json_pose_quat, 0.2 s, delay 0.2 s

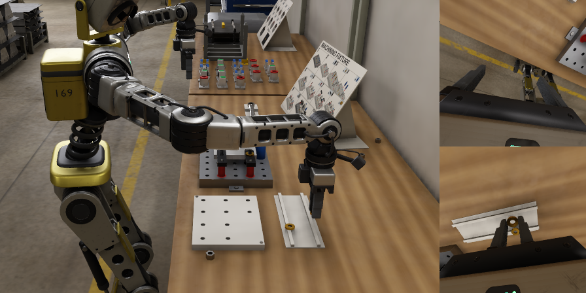R 504 -483 65, 0 0 -100, -19 -98 0, 23. L 322 321 182, 0 0 -100, 0 -100 0, 110. Base. Camera 58 -1453 690, 20 89 -41, 98 -21 2
{"right": {"position": [0.504, -0.483, 0.065], "rotation": [0.001, -0.996, 0.094, -0.001], "gripper": 0.023}, "left": {"position": [0.322, 0.321, 0.182], "rotation": [0.000, -1.000, 0.000, 0.000], "gripper": 0.110}, "base": [0.000, 0.000, 0.000]}

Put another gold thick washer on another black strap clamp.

{"right": {"position": [0.499, -0.446, 0.152], "rotation": [0.000, -0.995, 0.095, 0.000], "gripper": 0.000}}
